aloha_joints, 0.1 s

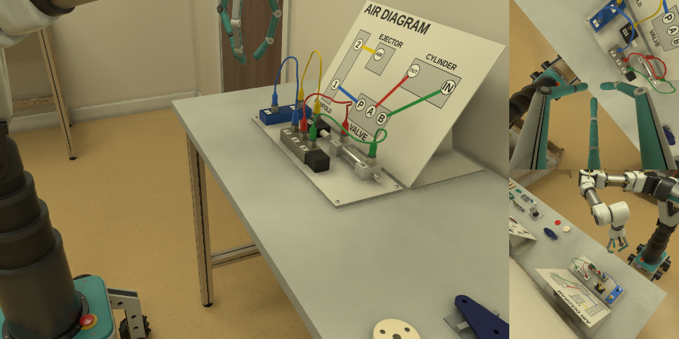R joints 114 41 -92 101 -75 97 -52, 491 -114 228, 0 0 -100, 37 -93 0, 29, tips 0 -21 199, 18 11 199, -18 10 199. Torso joints 284. Base. Camera 162 -897 494, 35 78 -52, 91 -41 0
[1.985, 0.720, -1.608, 1.757, -1.306, 1.700, -0.899, 0.17, 0.000, -0.021, 0.199, 0.018, 0.011, 0.199, -0.018, 0.010, 0.199, 0.284, 0.000, 0.000, 0.000]

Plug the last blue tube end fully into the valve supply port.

done
